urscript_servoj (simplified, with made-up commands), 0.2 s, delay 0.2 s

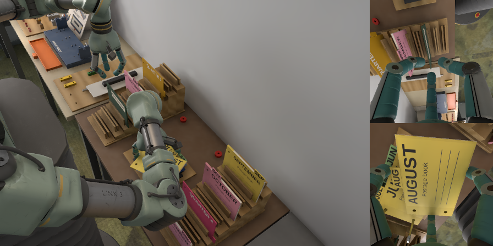R joints 45 13 -69 97 92 -137 -57, 432 -48 67, 6 -13 -99, -100 3 -6, 136, tips 0 -82 143, 63 36 146, -63 37 146. L joints 65 47 -62 120 131 -136 137, 427 228 255, 0 0 -100, -94 -33 0, 28, tips 0 23 146, 19 -11 146, -19 -11 147. Torso joints 481. Base. Camera 137 -542 870, 43 53 -73, 81 -58 5
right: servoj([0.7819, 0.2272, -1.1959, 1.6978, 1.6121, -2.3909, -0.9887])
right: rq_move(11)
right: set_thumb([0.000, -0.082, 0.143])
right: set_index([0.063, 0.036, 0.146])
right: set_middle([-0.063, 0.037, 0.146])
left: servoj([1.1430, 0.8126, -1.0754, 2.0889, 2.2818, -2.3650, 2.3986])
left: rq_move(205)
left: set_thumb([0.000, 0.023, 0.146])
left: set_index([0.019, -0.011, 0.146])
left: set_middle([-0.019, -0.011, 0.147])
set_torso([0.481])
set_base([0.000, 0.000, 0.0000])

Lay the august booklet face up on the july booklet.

right: servoj([0.7823, 0.2271, -1.1963, 1.6978, 1.6131, -2.3915, -0.9875])
right: rq_move(42)
right: set_thumb([0.000, -0.080, 0.144])
right: set_index([0.060, 0.033, 0.147])
right: set_middle([-0.055, 0.031, 0.147])
left: set_thumb([0.000, 0.022, 0.146])
left: set_index([0.019, -0.012, 0.147])
set_base([0.000, 0.000, -0.0002])
